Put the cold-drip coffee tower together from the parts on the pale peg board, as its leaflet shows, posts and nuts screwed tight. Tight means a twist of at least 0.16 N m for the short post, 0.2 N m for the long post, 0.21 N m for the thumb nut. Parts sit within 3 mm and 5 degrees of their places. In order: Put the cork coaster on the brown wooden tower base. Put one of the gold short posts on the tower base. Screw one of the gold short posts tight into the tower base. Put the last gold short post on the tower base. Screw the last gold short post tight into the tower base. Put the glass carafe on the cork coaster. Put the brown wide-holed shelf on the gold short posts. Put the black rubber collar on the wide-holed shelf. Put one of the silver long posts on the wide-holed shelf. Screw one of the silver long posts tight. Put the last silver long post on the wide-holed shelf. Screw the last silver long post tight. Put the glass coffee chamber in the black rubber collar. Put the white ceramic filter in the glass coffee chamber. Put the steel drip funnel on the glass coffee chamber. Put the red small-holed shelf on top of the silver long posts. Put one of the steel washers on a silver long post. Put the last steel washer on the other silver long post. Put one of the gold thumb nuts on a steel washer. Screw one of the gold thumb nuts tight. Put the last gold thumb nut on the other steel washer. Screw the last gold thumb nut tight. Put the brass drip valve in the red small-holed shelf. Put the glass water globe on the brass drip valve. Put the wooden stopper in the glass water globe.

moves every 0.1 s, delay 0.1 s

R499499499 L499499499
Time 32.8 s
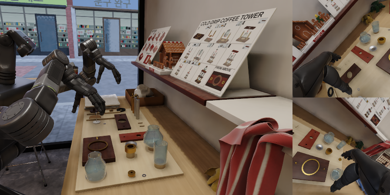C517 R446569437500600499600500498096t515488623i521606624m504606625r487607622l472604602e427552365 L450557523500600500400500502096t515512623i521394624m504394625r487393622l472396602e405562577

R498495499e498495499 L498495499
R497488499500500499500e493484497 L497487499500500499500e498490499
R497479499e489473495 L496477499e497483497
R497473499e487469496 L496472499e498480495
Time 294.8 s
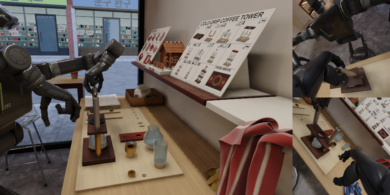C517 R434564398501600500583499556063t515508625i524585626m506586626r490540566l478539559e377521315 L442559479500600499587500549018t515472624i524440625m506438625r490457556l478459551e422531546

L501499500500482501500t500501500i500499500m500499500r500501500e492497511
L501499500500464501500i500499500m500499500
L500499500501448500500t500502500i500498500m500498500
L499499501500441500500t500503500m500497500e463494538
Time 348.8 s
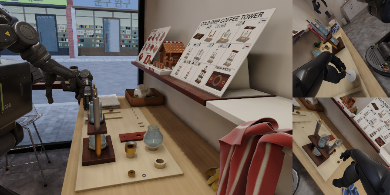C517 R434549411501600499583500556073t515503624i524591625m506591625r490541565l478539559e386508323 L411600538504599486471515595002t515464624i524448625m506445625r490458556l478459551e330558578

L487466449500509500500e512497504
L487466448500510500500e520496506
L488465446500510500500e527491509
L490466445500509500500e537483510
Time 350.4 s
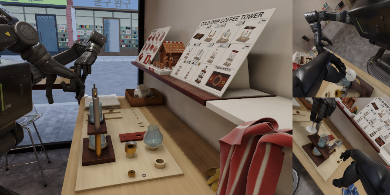C517 R434549411501600499583500556073t515503624i524591625m506591625r490541565l478539559e386508323 L435543466494599491527510596002t515464624i524448625m506445625r490457556l478459551e409512553

L532494479501507500500
L520514487501504500500
L509522496
L502520500
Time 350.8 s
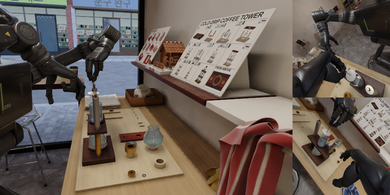C517 R435549410501600500583500556073t515503624i524591625m506591625r490541565l478539559e386508323 L448543458492599494536509593002t515464624i524448625m506445625r490457556l478459551e419515542

L499513502
L499505501
L499500501
hold
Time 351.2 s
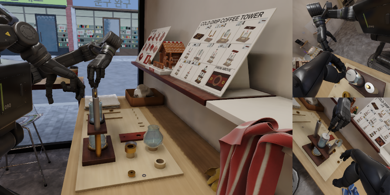C517 R434549411501600500583500556073t515503624i524591625m506591625r490541565l478539559e386508323 L448548458492600494535509593002t515464624i524448625m506445625r490457556l478459551e419517543

hold
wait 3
L498498501
L497498501
hold
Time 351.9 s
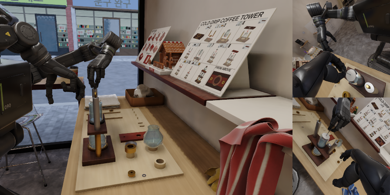C517 R435549410501600500583500556073t515503624i524591625m506591625r490541565l478539559e386508323 L448548458492600493535509593002t515464624i524448625m506445625r490457556l478459551e419517543

L498499501m500506497
L499499501
hold
L499505501499500499500
